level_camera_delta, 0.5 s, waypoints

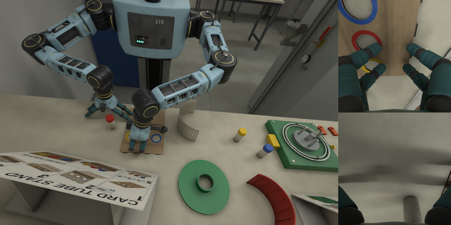R -223 573 456, -5 100 0, 100 5 -4, 112, tips 18 -95 113, 19 95 112, -19 94 113, -19 -93 114. L -78 551 309, -17 98 -5, -2 -5 -100, 36, tips 18 25 131, 19 -27 131, -19 -22 130, -19 22 131. Base. Camera 574, 6 75 66, 100 -8 0

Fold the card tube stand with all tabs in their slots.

R500502500500500502500t499501501i500499500m500501499r500500500 L500485503483500500504t500503500i500499501m500494501r500507500 B500500500
